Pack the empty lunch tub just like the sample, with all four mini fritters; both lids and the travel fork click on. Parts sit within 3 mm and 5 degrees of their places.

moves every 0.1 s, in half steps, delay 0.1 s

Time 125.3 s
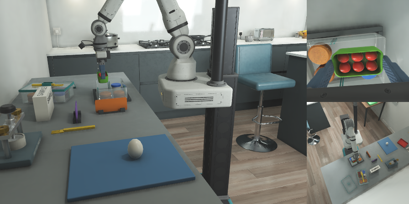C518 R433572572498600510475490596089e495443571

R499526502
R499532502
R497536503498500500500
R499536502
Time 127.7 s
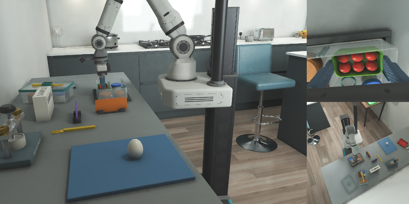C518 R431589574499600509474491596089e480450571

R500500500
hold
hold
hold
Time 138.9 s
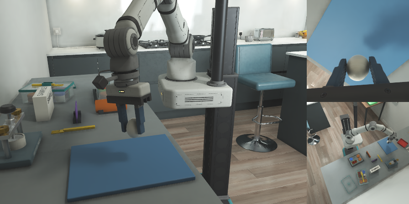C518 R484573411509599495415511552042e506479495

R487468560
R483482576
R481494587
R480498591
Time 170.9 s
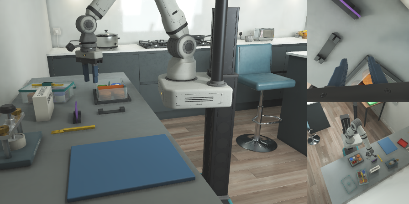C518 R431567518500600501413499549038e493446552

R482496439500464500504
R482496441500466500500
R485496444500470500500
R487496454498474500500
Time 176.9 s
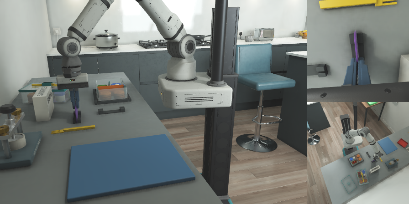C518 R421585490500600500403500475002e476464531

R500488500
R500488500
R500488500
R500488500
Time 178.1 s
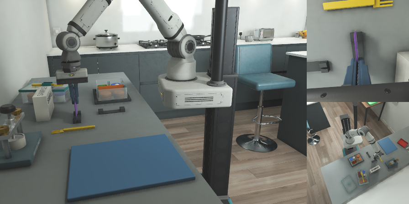C518 R421581490500600500403501475002e478462533

R502450501
R501438504
R503440524
R511450547
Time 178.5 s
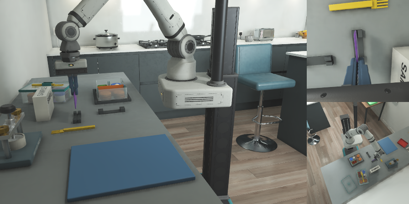C518 R421570491500600500403500475002e482458535

R517472574
R519490592
R522500602
R522500602
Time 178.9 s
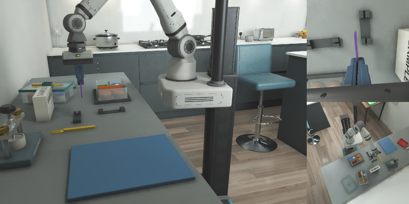C518 R425565507500600500403500475002e487451545

R523498601
R522498602
R522500602
R521500600
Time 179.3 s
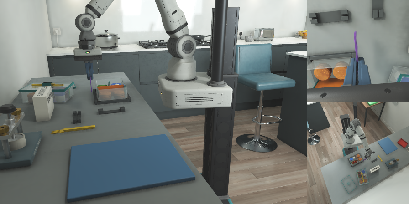C518 R429565528500600500403500475002e493446555

R521500600500498502500
R522498602
R522498604
R522500602
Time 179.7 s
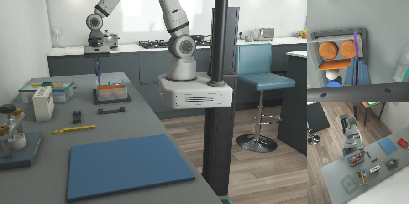C518 R434565549499600499403499474002e499442564

R522502602
R521502600
R518504586
R513508567
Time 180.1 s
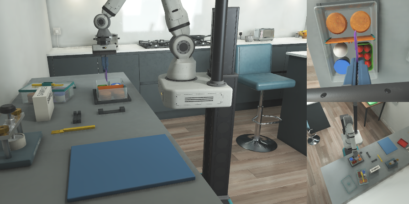C518 R438566570499600499403499474002e503440572

R505516538
R501522514
R499518502
hold
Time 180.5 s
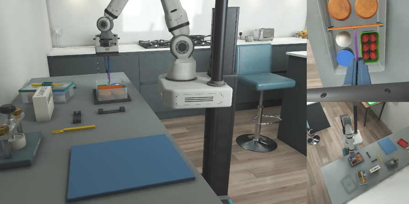C518 R440569577500600500403500474002e502441574

hold
R500498500
hold
hold
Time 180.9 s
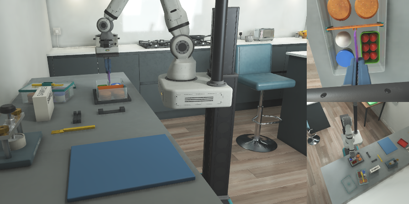C518 R440570577499600500403499474002e501441574

hold
R500502500
hold
R500504500
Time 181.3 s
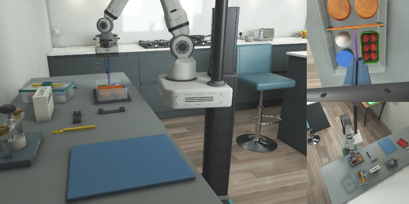C518 R440570577499600500403499474002e501441574

R501506498
R501508498
R502506500502500500500
R502504500
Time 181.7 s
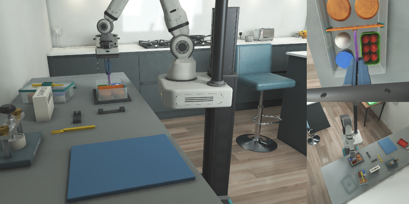C518 R440571576499600500403499474002e500441574

R502504500
R502504500
hold
hold
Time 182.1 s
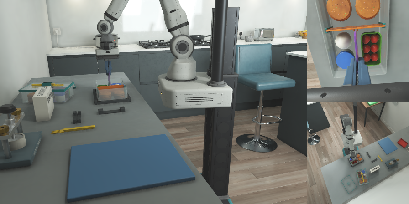C518 R440572576500600501403500474002e499441574

R500500500
hold
hold
R500500500
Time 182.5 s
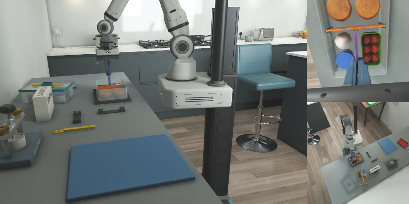C518 R440572576500600501403500474002e499441574

R500500500500502500500
R500502500
hold
R502502500
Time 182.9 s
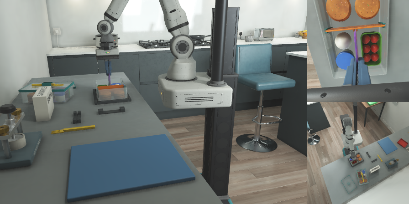C518 R440572576500600501403500475002e499441574

R502502500
R500502500498500499500
R500502500
R500504500500500500500
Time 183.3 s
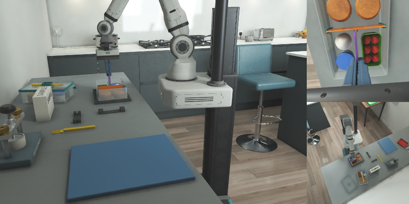C518 R440573576500600500403500475002e499442574

R500504500
hold
R500502500
R500504500
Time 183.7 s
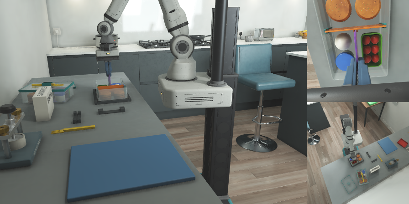C518 R440574576500600500403500475002e498442574

hold
R500502500
R500502500
R500504500
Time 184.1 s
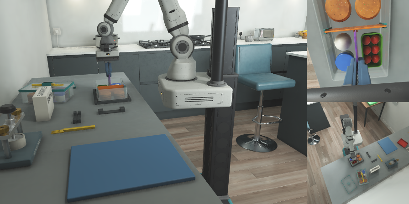C518 R440574576500600500403500475002e497442574

R500504500
R500504500
R500504502
R500504502
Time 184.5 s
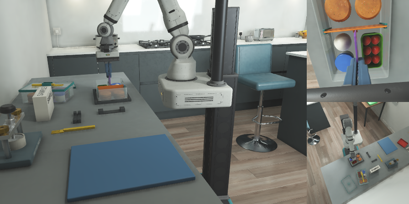C518 R440575576500600500403500475002e497442574

R502504500
hold
R500502500
hold
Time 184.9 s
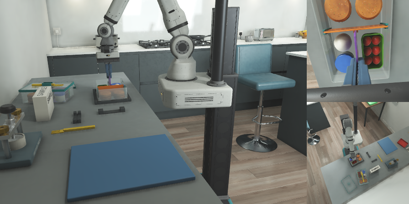C518 R440576576500600500403500475002e496443574

R500502500
hold
hold
hold
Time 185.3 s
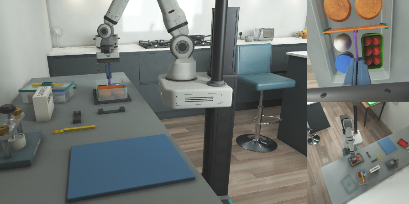C518 R440576576500600500403500475002e496443574

hold
R500502500
R500504500
R500506500
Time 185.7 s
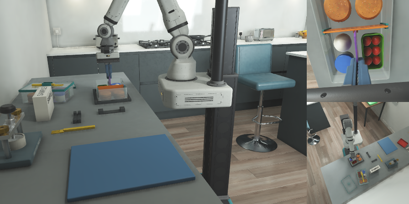C518 R440577576500600500403500475002e495443574

R500506500
R500508500
R500510500
R500512500
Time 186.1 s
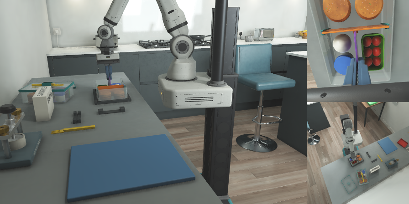C518 R440578576500600500403500475002e494443574

R500512500
R500510500
R500510500
R500510500
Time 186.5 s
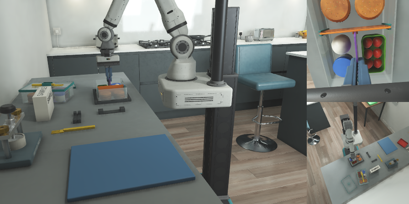C518 R440580576500600500403500475002e492444574

R500512500
R500512502
R500510502
R500508500
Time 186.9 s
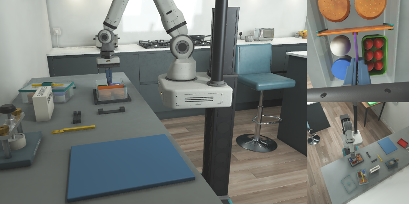C518 R440583576500600500403500475002e490445575

R500506500
R500504500
hold
hold
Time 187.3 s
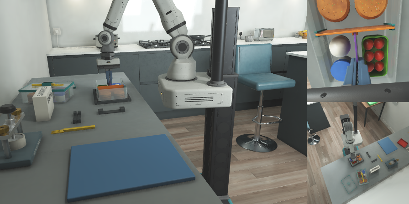C518 R440584576500600500403500475002e488446575

R500500500
hold
hold
hold
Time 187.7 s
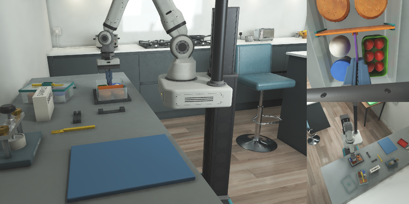C518 R440584576500600500403500475002e488446575

R500500500
hold
R500502500
hold
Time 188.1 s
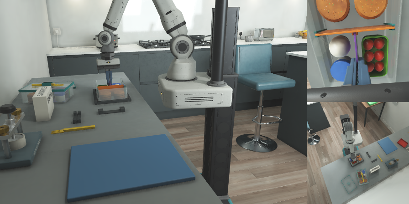C518 R440584576500600500403500475002e488446575

R500502500
R500502500
R500504500
hold
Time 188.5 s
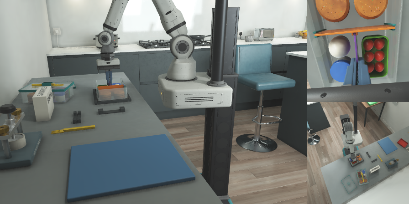C518 R440585576500600500403500475002e488446575

R500502500
R500502500
hold
R500502498
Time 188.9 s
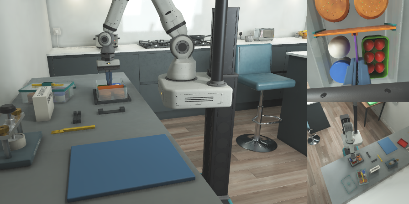C518 R440586576500600500403500475002e487447575

R501502498
R500504500500498500500
R500504500
hold
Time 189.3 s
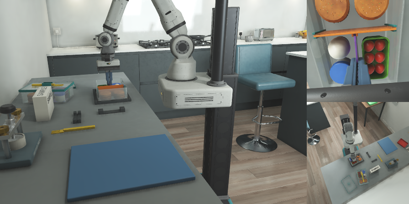C518 R440586576500600500403500474002e487447575

R500506500
hold
R500508500
R500500500
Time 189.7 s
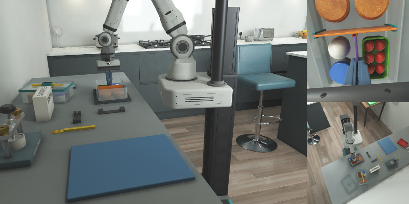C518 R440586576500600500403500474002e487447575

hold
hold
hold
hold
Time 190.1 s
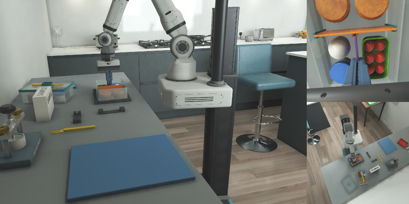C518 R440586576500600500403500474002e487447575

hold
R500500500500500500514
R500500500500500500511
hold
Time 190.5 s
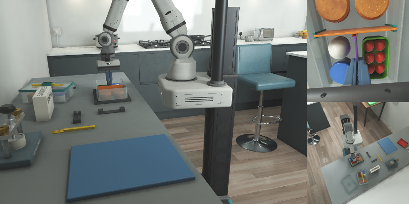C518 R440586576500600500403500474005e487447575

hold
hold
hold
hold
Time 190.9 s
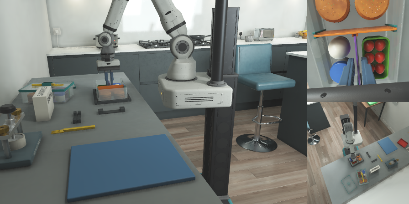C518 R440586576500600500403500474013e487447575

hold
R500486500
R500470500500500500504
R502454500
